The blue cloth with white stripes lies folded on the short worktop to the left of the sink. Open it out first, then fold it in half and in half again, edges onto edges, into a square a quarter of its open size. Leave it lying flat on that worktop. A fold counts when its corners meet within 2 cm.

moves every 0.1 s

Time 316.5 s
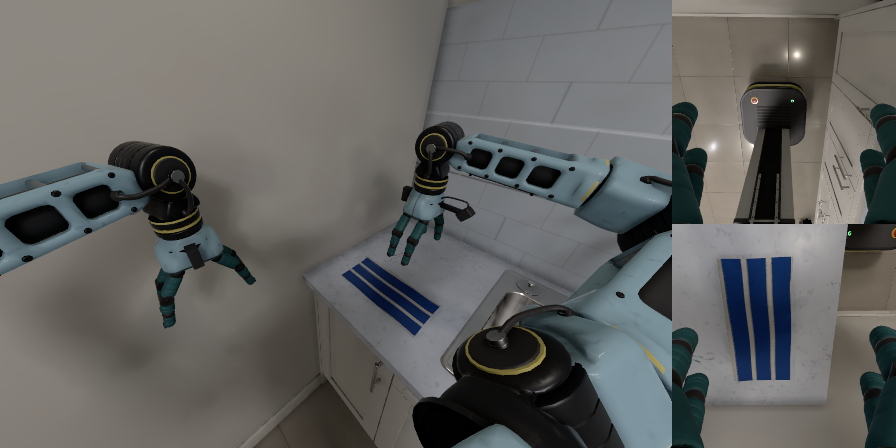C533 R546580353500600500424500435112t519434631i519566631m481566631r481434631e600536299 L444580318500600500576500565112t519566631i519434631m481434631r481566631e418532246

R500499498 L500499498
R500501498 L500501498
R500506498e500507501 L500506498e501507501
R500513498e500515501 L500514498e501515501
R500521498e500522501 L500522498e501523501
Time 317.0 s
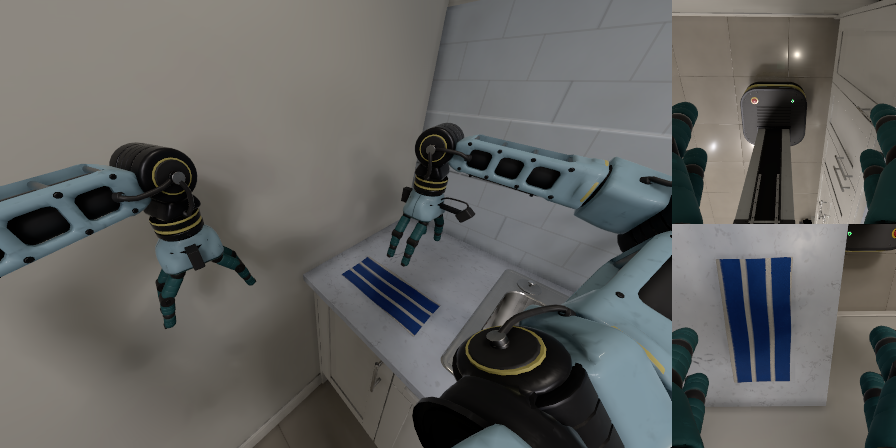C533 R546580353500600500424500435112t519434631i519566631m481566631r481434631e600536299 L444580318500600500576500565112t519566631i519434631m481434631r481566631e418532246

R500529499e500526501 L500529498e500528501
R500531499e500527500 L500530498e500529501
R500531499e500528501 L499531498e500529501
R500526498e500527501 L499527498e501527501
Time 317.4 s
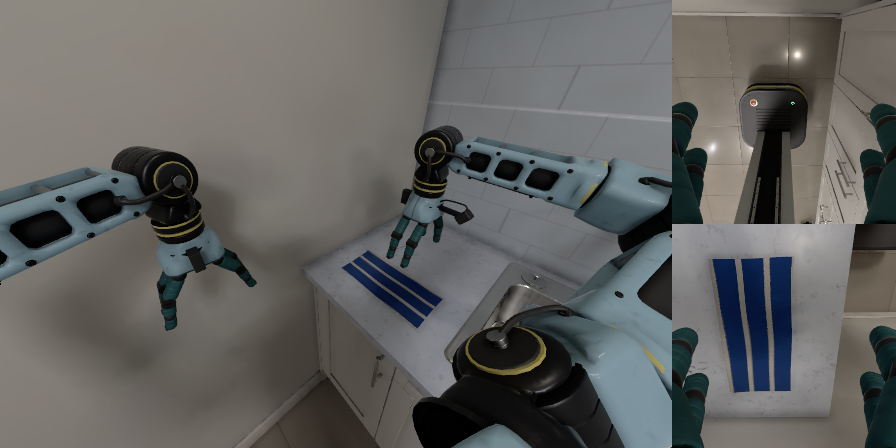C533 R546582353500600500424500435112t519434631i519566631m481566631r481434631e600536299 L444582318500600500576500565112t519566631i519434631m481434631r481566631e417533246

R500525498e500527501 L500526498e501527501
R500525498e500526501 L500525498e501527501
R500524498e499526501 L500524498e502526501
R500526498e499527501 L500526499e502527501
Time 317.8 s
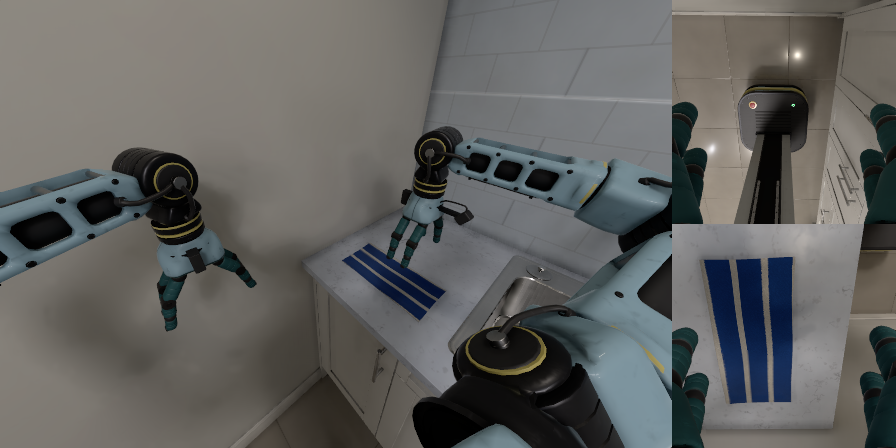C533 R546582353500600500424500435112t519434631i519566631m481566631r481434631e600536299 L444582318500600500576500565112t519566631i519434631m481434631r481566631e417533246

R500526498e500528501 L500527499e502528501
R500527498e500528501 L500527499e501528501
R500525499e500527501 L500525498e501527501
R500525499e499527501 L500525498e501527501
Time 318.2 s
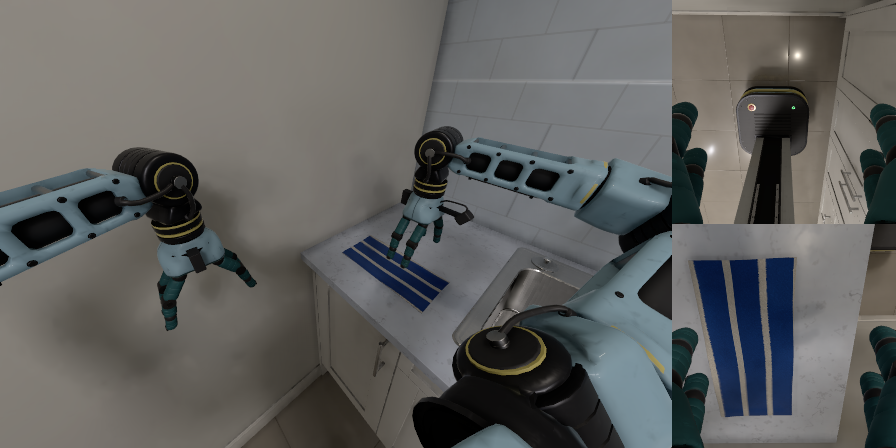C533 R546582353500600500424500435112t519434631i519566631m481566631r481434631e600536299 L444582318500600500576500565112t519566631i519434631m481434631r481566631e417533246

R500522499e499528502 L500523498e502527501
R500518498e499526502 L500518498e503524501
Re499518502 L500510498
hold
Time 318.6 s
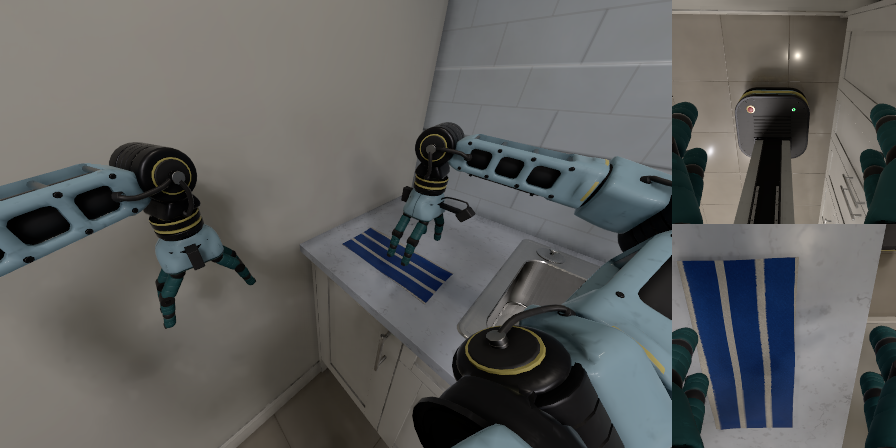C533 R546580353500600500424500435112t519434631i519566631m481566631r481434631e600536299 L444580318500600500576500565112t519566631i519434631m481434631r481566631e418532246

hold
hold
hold
R499504502500493500500t500501500i500499500m500499500r500501500 L513503499505506500500t500495500i500505500m500505500r500495500
R499507506500487500500t500504501i500493502m500493502r500507502 L527505499510512499500t500488500i500512500m500512500r500488500
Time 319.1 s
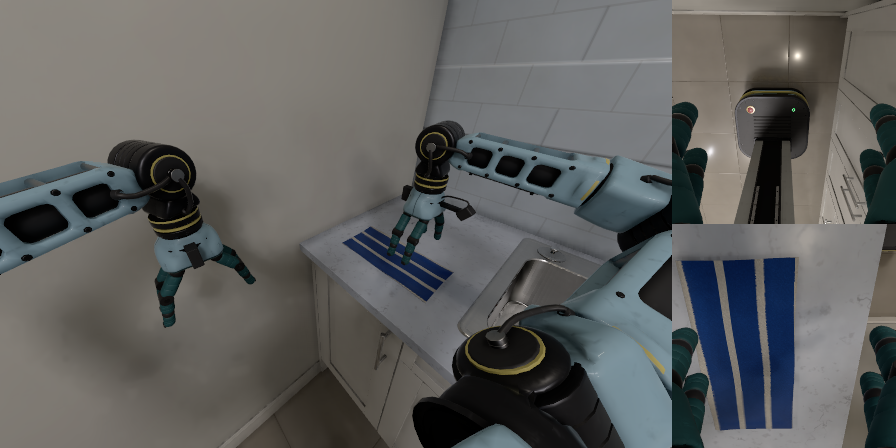C533 R546580353500600500425500434112t519434631i519566631m481566631r481434631e600536300 L445580318500600501576499565112t519565631i519435631m481435631r481565631e418532246

R499509509500481500500t500501500i500499500m500499500r500501500 L538506498514517499500t500488500i500512500m500512500r500488500
R499509509501480500500t500505501i500492502m500492502r500508502 L542506498516519499500t500489500i500511500m500511500r500489500
R499509509501479500500t500499499i500502499m500502499r500498499 L543506498516519498500t500489500i500511500m500511500r500489500
R499510509501479500500 L542507498516519498500t500489500i500511500m500511500r500489500
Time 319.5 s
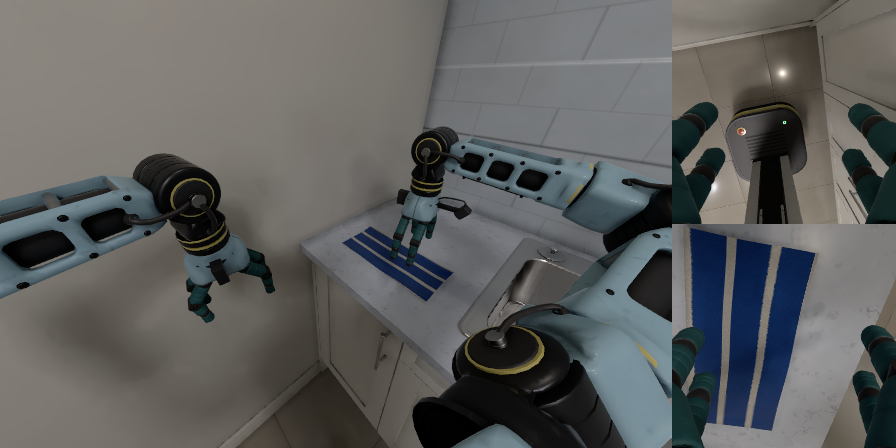C533 R546583356500600500441500419106t519438632i519560633m481560633r481440633e599538302 L458582319502599517588490547084t519549631i519449631m481449631r481551631e416531244

R499510510500479500500 L542507498515519498500t500489500i500511500m500511500r500489500
R499510510500479500500t500499500 L542507498516519498500t500489500i500511500m500511500r500489500
R499510510501479500500 L543507499516519498500t500489500i500511500m500511500r500489500
R499510510501479500500 L542507499516519498500t500488500i500511500m500511500r500489500
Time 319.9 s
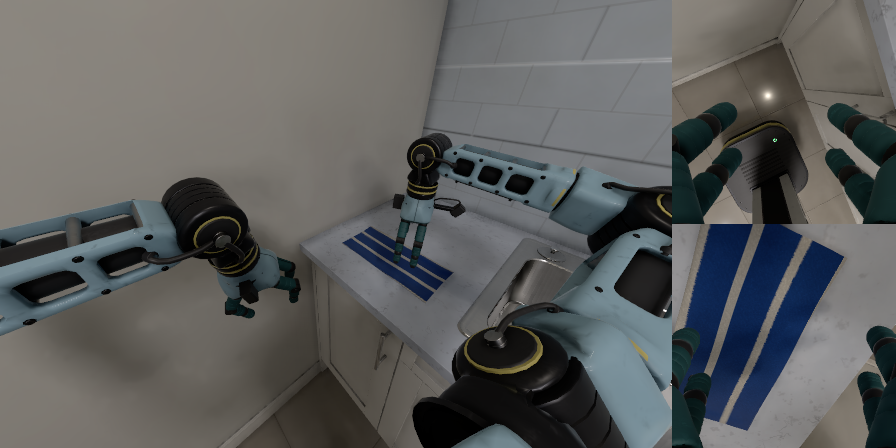C533 R546587360500600499463499407112t519436631i519564631m481564631r481436631e598540305 L472584319509594533595482525057t519535631i519462631m481462631r481538631e415532244

R499509509501479500500 L542507498516520498500t500488500i500512500m500512500r500488500
R499509509501479500500 L542507498516520498500t500494500i500512500m500512500r500488500
R499509509501479500500 L542508499515520498500t500495500i500506500m500506500r500494500
R499510510501479500500 L542508499515519498500t500498499i500502499m500502499r500498499
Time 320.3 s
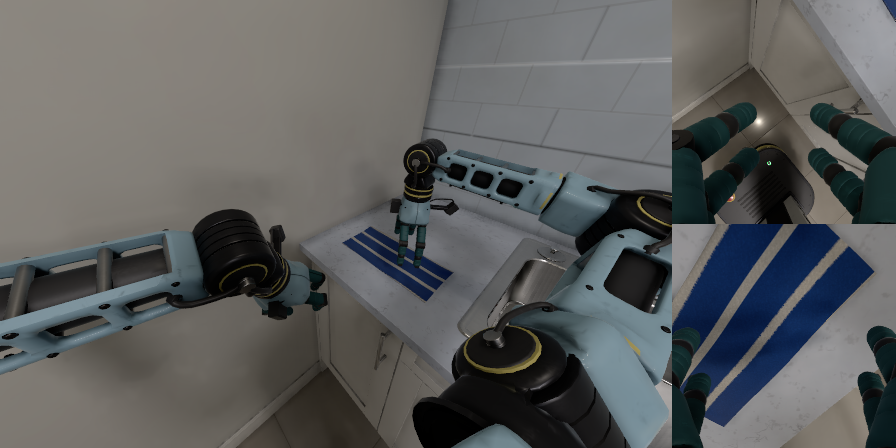C533 R545590364500600500486500401112t519436631i519564631m481564631r481436631e597543308 L486587319519587546598479500034t519525631i519475632m481475632r481525632e416534246

R499510510500479500500 L542508499516519498500t500494498i500506498m500506498r500494498
R499510510500480500500 L542507499516519498500t500499500i500502500m500502500r500498500e509505508
R499509510500480500500 L541507499516519498500
R499509509501479500500 L541507499516519498500t500502501
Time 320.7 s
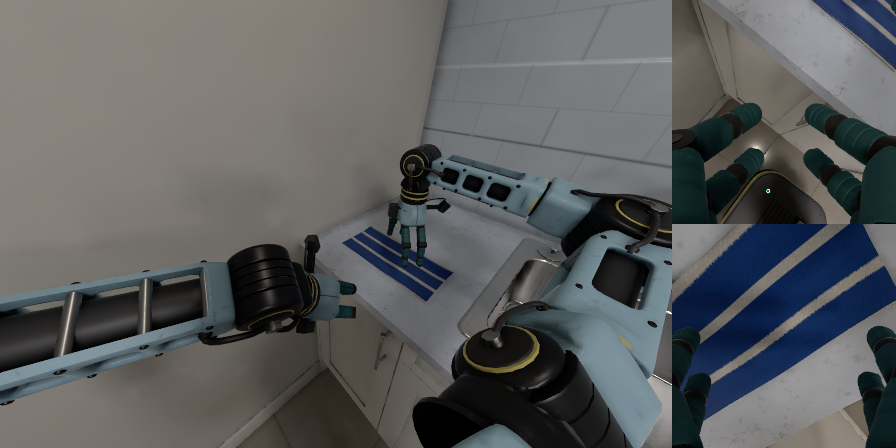C533 R545593368500600499510499401112t519436631i519564631m481564631r481436631e596546311 L500589320531578555595479475029t519522631i519477631m481477631r481523631e419536249

R499509509501479500500 L541508499516519499500
R499510509501479500500 L542508499516520499500
R499510510501479500500 L542508499516520499500
R499510510501479500500 L542507500516520498500
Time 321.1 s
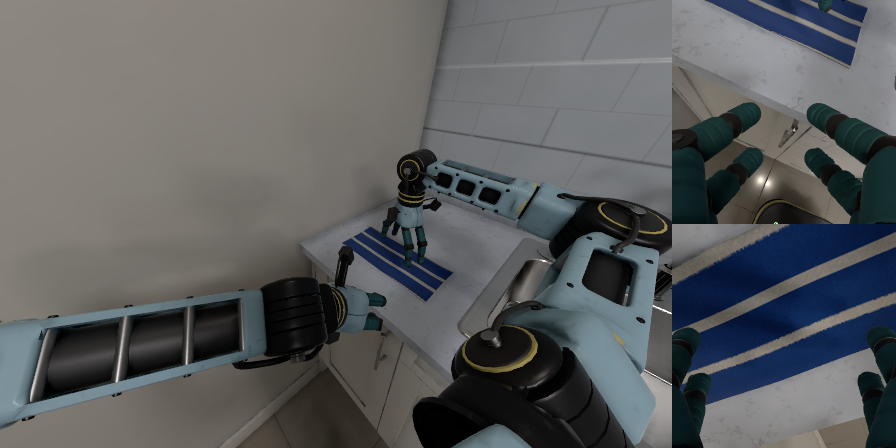C533 R545597371500600500534500406112t519436631i519564631m481564631r481436631e594548313 L514591320544567559586485452030t519523631i519477631m481477631r481523631e423539252

R499509510501479500500 L541507500516519498500
R499509509501479500500 L541508500516519498500
R499509509501479500500 L541508500516519498500
R499509509500481500500 L539507500516518498500
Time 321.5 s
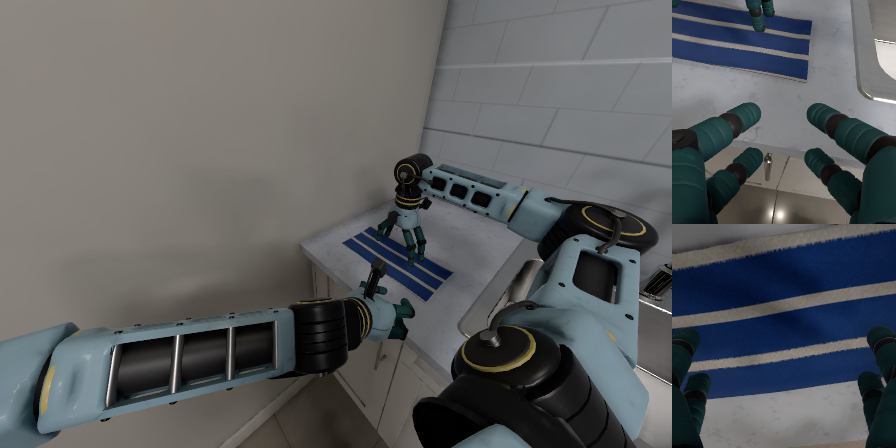C533 R544600375500600500556500417112t519436631i519564631m481564631r481436631e593551316 L528594321559556559574494433030t519523631i519477631m481477631r481523631e429545256

R499506506500486499500 L528505500511513499500
hold
hold
hold
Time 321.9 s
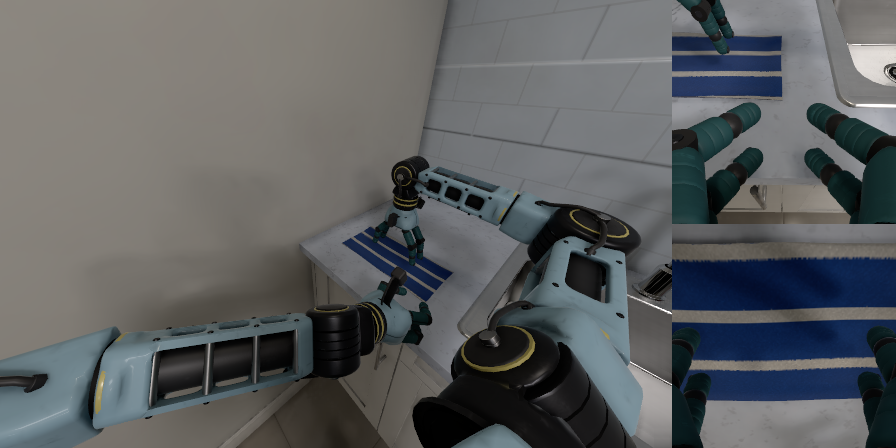C533 R544602377500600500565500424112t519436631i519564631m481564631r481436631e592553317 L535595321565550556565500424030t519523631i519477631m481477631r481523631e432549258

L500500498501500500500
R500499499 L500500499
hold
hold
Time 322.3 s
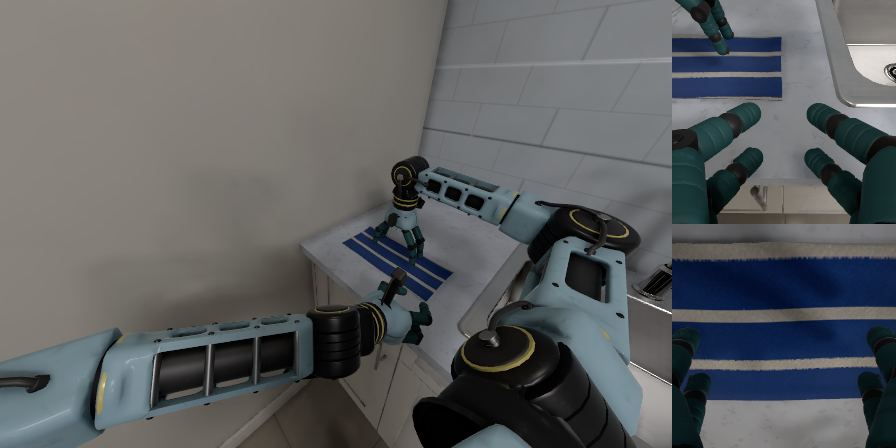C533 R544602377500600500565500424112t519436631i519564631m481564631r481436631e592553317 L536595321566550557565500424030t519523631i519477631m481477631r481523631e432549258

hold
hold
R500498497 L499499497
R500498497
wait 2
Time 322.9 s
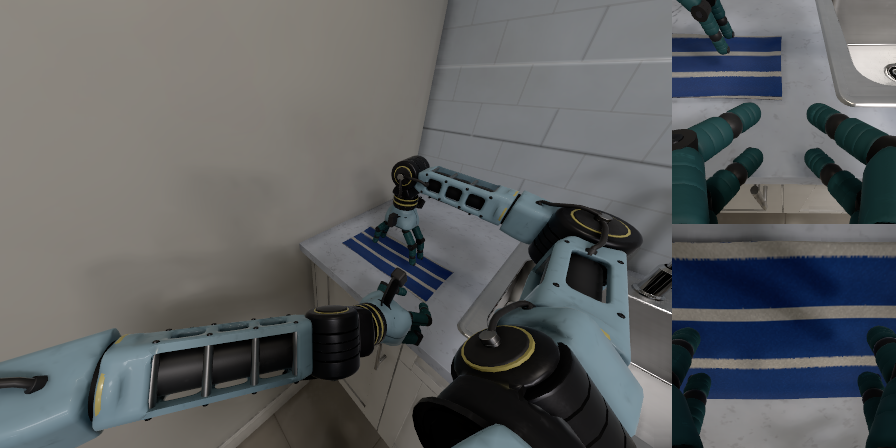C533 R544602376500600500565500424112t519436631i519564631m481564631r481436631e592553317 L535595321565550557565500424030t519523631i519477631m481477631r481523631e432549258

hold
R500511501
R499521503
R499525503
R500520501
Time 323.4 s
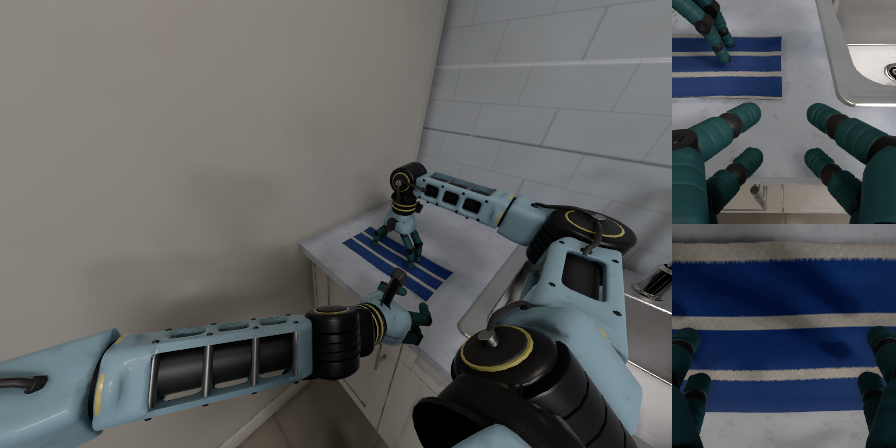C533 R544607377501600500565499424112t519436631i519564631m481564631r481436631e591554318 L535595321565550557565500424030t519523631i519477631m481477631r481523631e432549258

hold
R500504498
hold
hold
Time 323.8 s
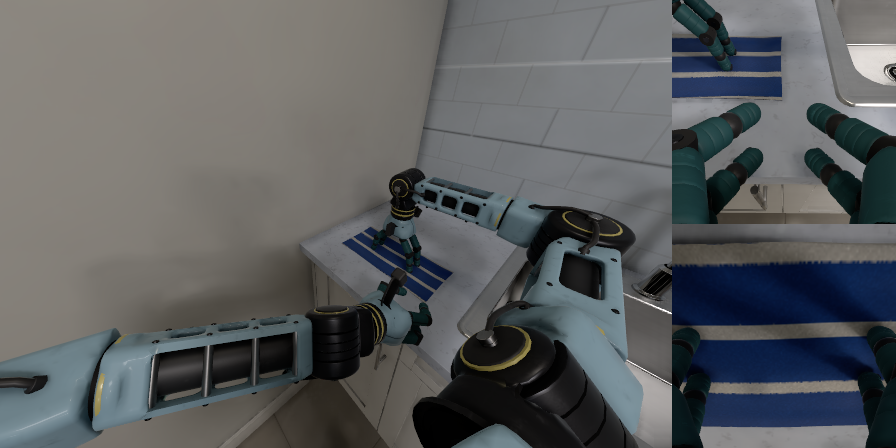C533 R544610378500600500565500424112t519436631i519564631m481564631r481436631e591554318 L535595321565550557565500424030t519523631i519477631m481477631r481523631e432549258

hold
R501500498500492500500
R502500496500484500500
R504501494500478500500t500501500
R505501493500476500500
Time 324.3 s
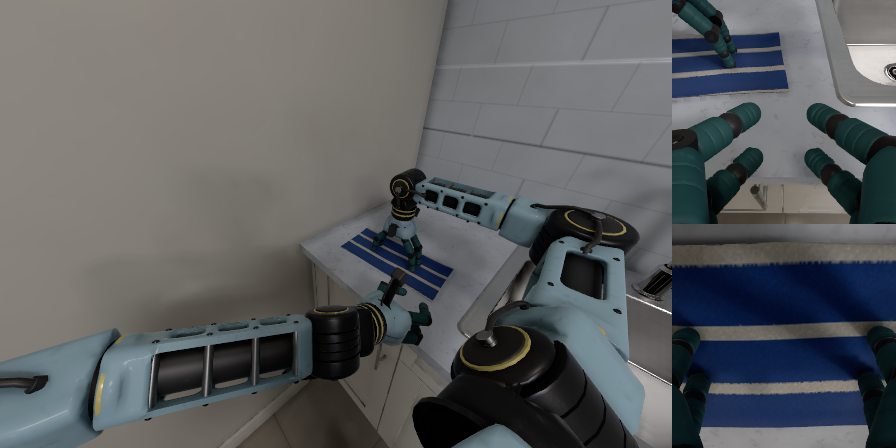C533 R544610377500600500575500434112t519436631i519564631m481564631r481436631e592553317 L535595321566550557565500424030t519523631i519477631m481477631r481523631e432549258

R506500492500475500500
R506500491500475500500
R506500490500474500500
R507500490500474500500
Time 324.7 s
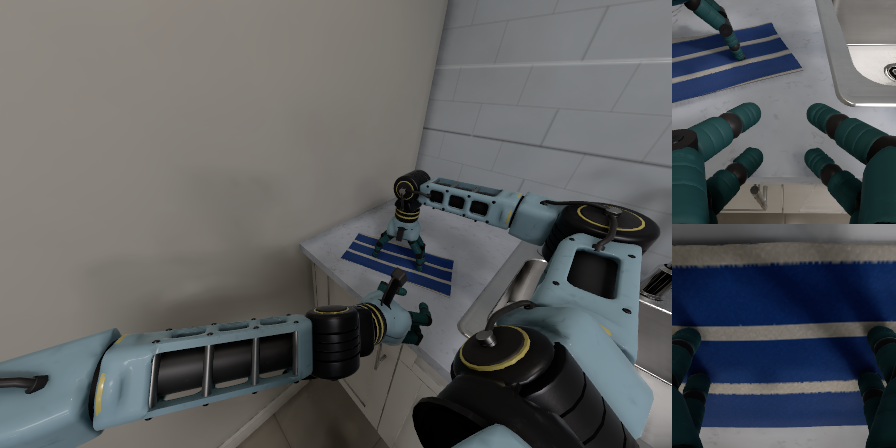C533 R546610375500600500590500457112t519436631i519564631m481564631r481436631e594550315 L535595321566550557565500424030t519523631i519477631m481477631r481523631e432549258

R507500489500474500500
R507501488500475500500
R507501487500475500500e506492490
R507500486500475500500r500501500
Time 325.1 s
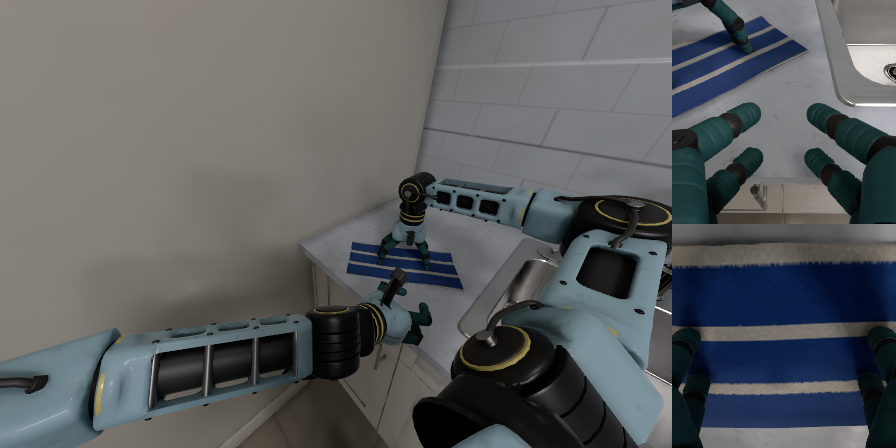C533 R549610372500600500599500484112t519436631i519564631m481564631r481436631e596545311 L535595321566550557565500424030t519523631i519477631m481477631r481523631e432549258

R507500486500475500500
R507501485500475500500
R507501484500475500500
R507500483499475500500t500499500
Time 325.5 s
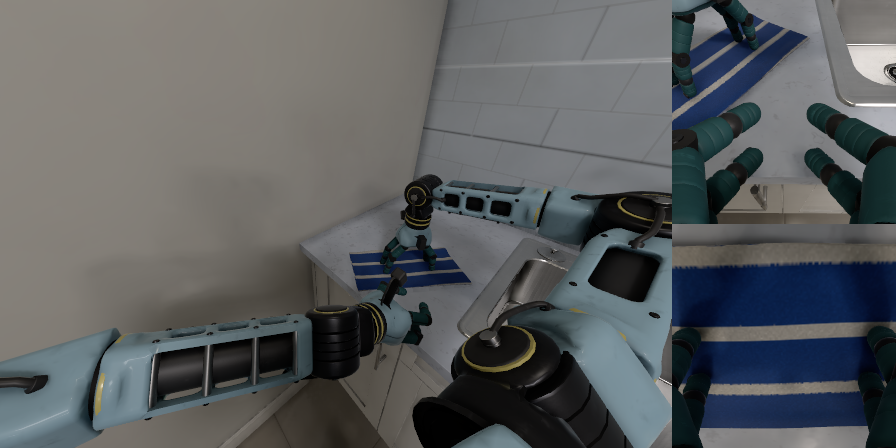C533 R551610367500600501599500513112t519436631i519564631m481564631r481436631e598542307 L535595321566550557565500424030t519523631i519477631m481477631r481523631e432549258

R507500483499475500500
R506500483500474500500
R505501481500474500500m500500499
R505501480500475500500
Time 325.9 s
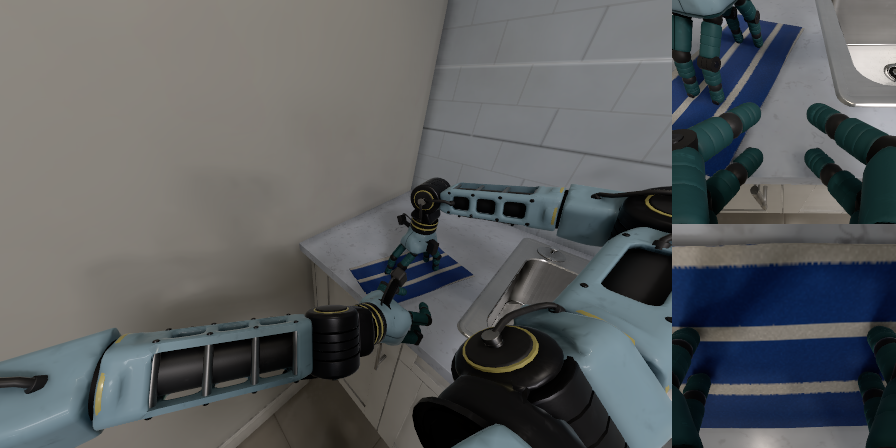C533 R553610362500600501591500541112t519435631i519564631m481564631r481436631e599538303 L535595321566550557565500424030t519523631i519477631m481477631r481523631e432549258

R505500479500475500500t500501500
R505500480500476500500
R503500485499483500500m500500501
hold
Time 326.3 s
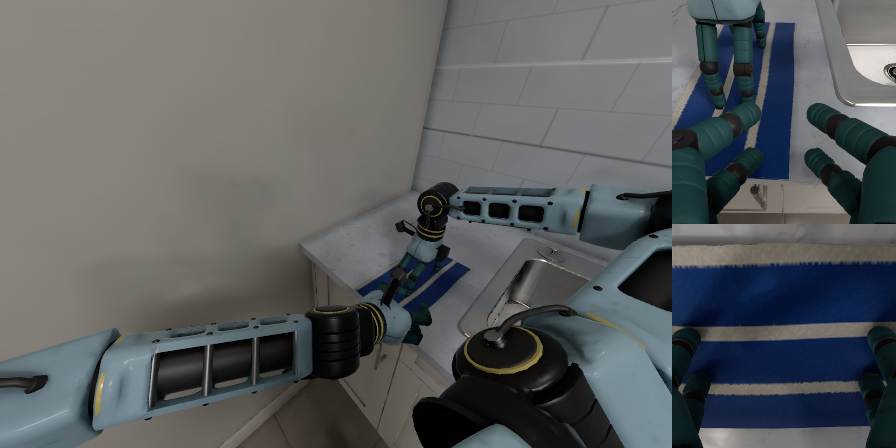C533 R554610356500600501578500563112t519436631i519564631m481564630r481436631e601536298 L535595321566550557565500424030t519523631i519477631m481477631r481523631e432549258

hold
R500501498500499499500
hold
Rt500500501i500499500r500500501
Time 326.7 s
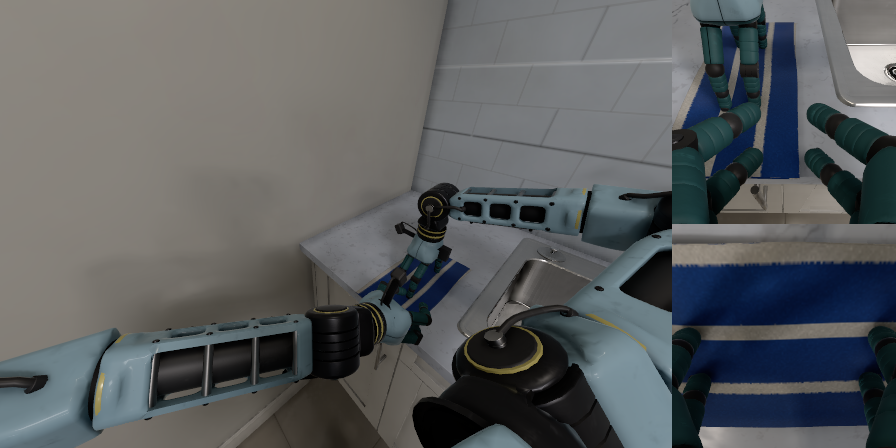C533 R554610355500600500576500565112t519436631i519565631m481565631r481436631e601535297 L535595321565550557565500424030t519523631i519477631m481477631r481523631e432549258

hold
R500495498 L501500499
R500485498 L501502499
R506476501503500503500t500510500i500488500m500488500r500511500 L502503500
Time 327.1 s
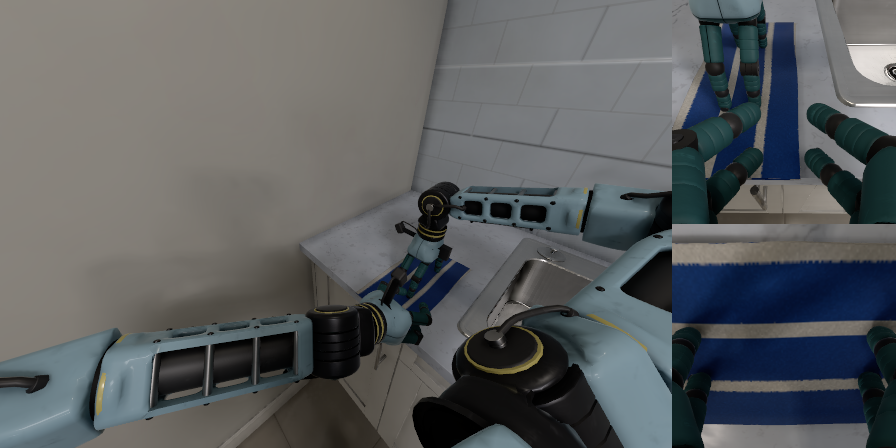C533 R554609355500600500576500565112t519436632i519564631m481564631r481436632e601535297 L536595321565550557565500424030t519523631i519477631m481477631r481523631e432550258

R518472506508499507500t500510499i500488500r500510499 L502503500
R528474510512499512500t500509499i500489500m500489500r500509499 L502503500
R535480511515499514500t500509499i500489499m500490499r500509499 L502504499
R536485512516499515500t500511500i500489500m500490500r500511500 L502504500
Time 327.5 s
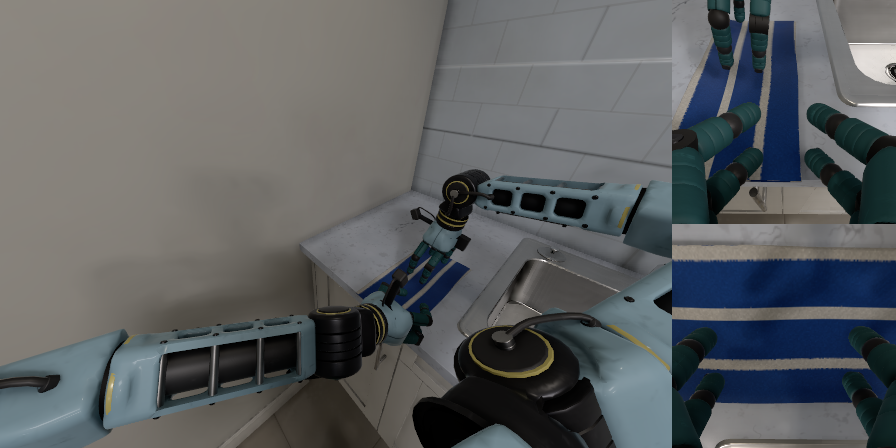C533 R561600358489599511575501566086t519449631i519550631m481551631r481448631e604533286 L536596321566550557565500424030t519523631i519477631m481477631r481523631e433551259

R535490511516499515500t500512500i500488500m500489500r500511500 L502504500
R533493510516499515500t500512500i500488500m500488500r500511500 L502504501
R530495509516498514500t500512500i500488500m500489500r500511500 L502504500499500501500
R529497508516498514500t500512500i500488500m500489500r500511500 L502504500
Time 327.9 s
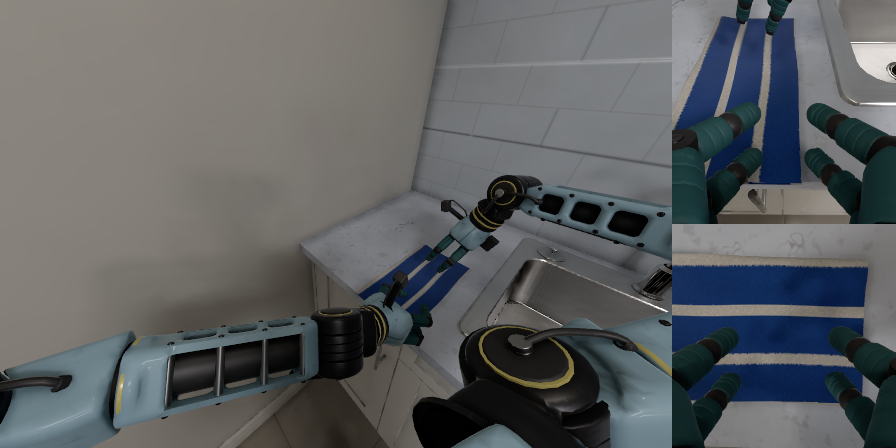C533 R572597363472592528574502568056t519464631i519536631m481538631r481461631e607538274 L537598322565550557565500424030t519523631i519477631m481477631r481523631e434552259

R527498507516499514500t500512500i500488500m500488500r500512500 L502504500
R526500507516499515500t500505500i500495500m500488500r500512500 L502504500
R524502506517499515500t500505500i500495500m500494500r500505500 L502504500
R522504504517499514500i500496500m500495500r500506500 L502504500
